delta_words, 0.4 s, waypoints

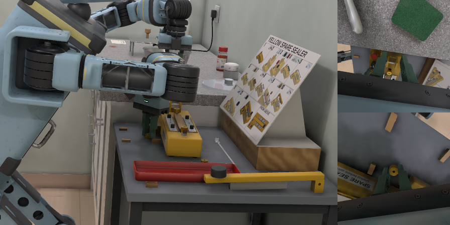R -18 518 1701, 0 100 0, -76 0 65, 19. L 43 349 1909, 0 100 0, 100 0 9, 30. Base. Camera 536, 2 25 97, 100 -9 0

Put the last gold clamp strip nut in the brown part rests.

R tipaway 0 open 13 L right 0 B500500500
